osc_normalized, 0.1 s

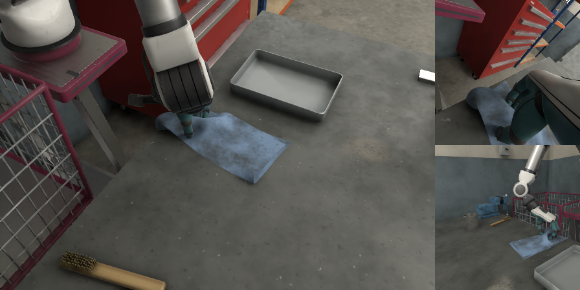R 236 -516 16, 2 1 -100, 91 41 2, 35, tips 16 24 124, 21 73 125, 4 75 125, -12 70 122. Camera -225 -827 578, 58 32 -75, 47 -88 0

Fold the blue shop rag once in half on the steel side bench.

[0.000, 0.000, 0.000, 0.000, 0.000, 0.000, -0.16, 0.000, -0.075, 0.013, 0.000, 0.072, 0.013, 0.000, 0.070, 0.006, 0.000, 0.079, 0.006]
